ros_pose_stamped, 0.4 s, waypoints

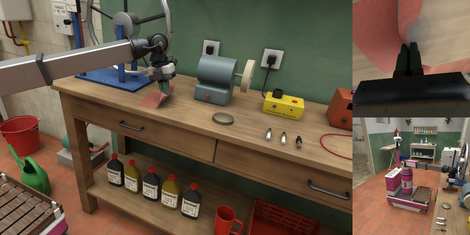R 700 -665 49, 2 -23 -97, 10 -97 24, 3. Camera -45 -1042 379, 81 35 -48, 43 -90 7
pose: {position: {x: 0.6998, y: -0.6647, z: 0.0487}, orientation: {x: 0.992, y: 0.053, z: 0.004, w: 0.118}}
gripper: {position: 0.0027}

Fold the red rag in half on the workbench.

pose: {position: {x: 0.6976, y: -0.6277, z: 0.0433}, orientation: {x: 0.965, y: 0.039, z: 0.008, w: 0.258}}
gripper: {position: 0.0000}
